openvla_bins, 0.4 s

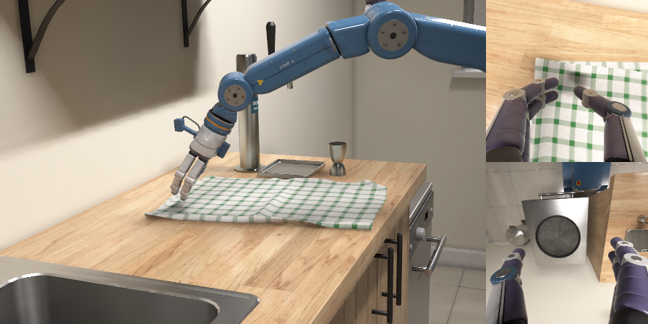R 379 -362 1929, 4 97 23, -40 23 -89, 126, tips 0 -75 146, 12 74 147, -12 74 147. L -123 56 1417, -46 84 29, 25 -19 95, 22, tips 0 19 143, 12 -20 145, -12 -21 145. Camera 1340, -4 -97 -23

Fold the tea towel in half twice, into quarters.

128 128 128 128 128 128 255 128 128 128 128 128 128 128 128 128 133 131 110 120 150 129 63 128 130 129 128 127 129 128 126 129
